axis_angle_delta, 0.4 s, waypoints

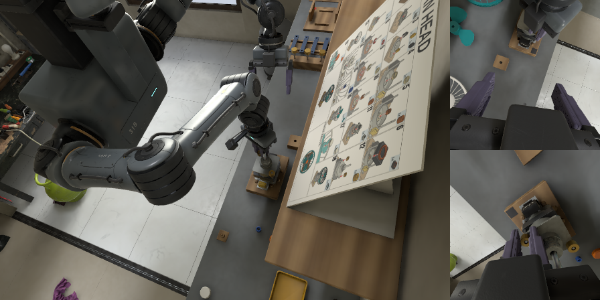R 422 38 105, 0 -1 -100, 91 -42 0, 17. L 414 190 218, 9 -50 -86, -98 -17 0, 94. Base. Camera 631 -364 907, -34 40 -85, 91 36 -20

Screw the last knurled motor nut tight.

right position: 0.2 0.2 0.0; rotation: 0.13 -0.04 -0.99 5.1; gripper: 3.2
left position: 0.0 0.1 0.0
base: 0.0 0.0 0.0
